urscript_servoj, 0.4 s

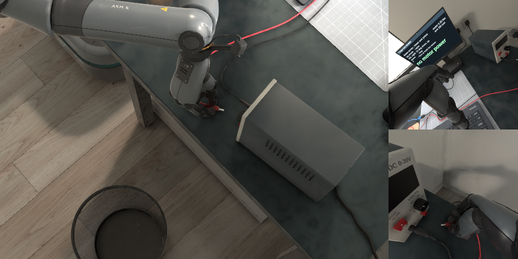R joints 57 44 -55 77 -140 88 -47, 665 -178 21, 34 26 -90, 13 -97 -23, 0, tips 14 39 123, 24 55 124, 6 45 63, -14 42 56. L joints 64 60 -38 100 -120 87 -135, 596 133 240, 0 0 -100, -100 0 0, 96, tips 17 13 122, 29 -106 123, 6 -107 125, -18 -107 121. Torso joints 550. Camera 924 -470 1125, -21 20 -96, 68 73 1
servoj([1.0033, 0.7720, -0.9568, 1.3522, -2.4409, 1.5292, -0.8277]) # right
rq_move(255) # right
set_thumb([0.014, 0.039, 0.123]) # right
set_index([0.024, 0.055, 0.124]) # right
set_middle([0.006, 0.045, 0.063]) # right
set_ring([-0.014, 0.042, 0.056]) # right
servoj([1.1139, 1.0404, -0.6635, 1.7478, -2.1009, 1.5173, -2.3509]) # left
rq_move(0) # left
set_thumb([0.017, 0.013, 0.122]) # left
set_index([0.029, -0.106, 0.123]) # left
set_middle([0.006, -0.107, 0.125]) # left
set_ring([-0.018, -0.107, 0.121]) # left
set_torso([0.550])

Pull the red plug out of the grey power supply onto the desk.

servoj([1.0022, 0.7714, -0.9593, 1.3510, -2.4405, 1.5309, -0.8295]) # right
set_thumb([0.019, 0.051, 0.119]) # right
set_index([0.023, 0.043, 0.119]) # right
set_middle([0.006, 0.044, 0.064]) # right
set_ring([-0.013, 0.042, 0.056]) # right
